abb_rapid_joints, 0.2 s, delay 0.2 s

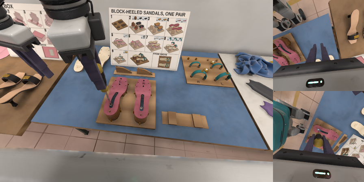R joints 118 -8 -88 81 -63 93 -15, 339 118 236, 0 -1 -100, 96 26 0, 32. L joints 117 70 -103 108 102 -99 23, 410 360 180, 0 0 -100, 26 97 0, 19. Torso joints 360. Head 3 55. Camera 142 4 468, 57 3 -82, 5 -100 0
T_ROB_R: MoveAbsJ [117.6,-7.9,-88.3,81.1,-62.8,92.6,-15.5], vmax, fine, tool0;
T_ROB_R: g_MoveTo 32.5;
T_ROB_L: MoveAbsJ [116.8,69.7,-102.8,107.7,102.3,-99.2,22.8], vmax, fine, tool0;
T_ROB_L: g_MoveTo 18.9;
Set_torso [360.1];
Set_head [2.8,54.9];

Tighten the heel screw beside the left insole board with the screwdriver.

T_ROB_R: MoveAbsJ [117.2,-7.9,-88.6,81.4,-63.1,92.2,-15.4], vmax, fine, tool0;
T_ROB_R: g_MoveTo 0.1;
T_ROB_L: MoveAbsJ [116.8,69.6,-102.8,107.5,102.3,-99.1,22.7], vmax, fine, tool0;
